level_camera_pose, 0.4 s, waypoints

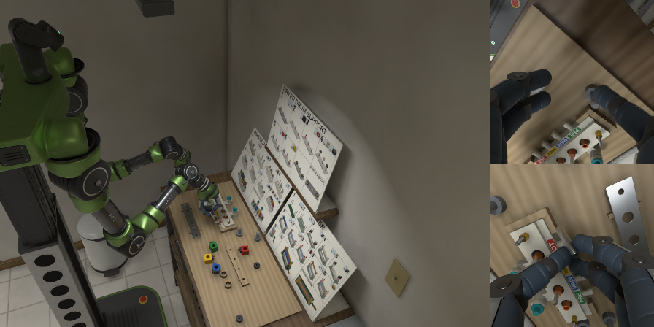R -106 1230 1129, 8 100 -3, -99 8 -7, 0, tips 0 -8 145, 12 9 147, -12 3 145. L -244 1229 1334, 1 100 0, 54 0 84, 39, tips 0 29 146, 12 -27 146, -12 -27 146. Base. Camera 1353, 2 65 76, 100 -4 0
R474808532508600497401508493000t500500500i500500500m500500500 L439807583501600500554500584039t500500500i500500500m500500500 B500500500

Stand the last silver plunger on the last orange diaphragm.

R478807558484593534403479511000t500503498i500494498m500499500 L439807584500600500554500584039
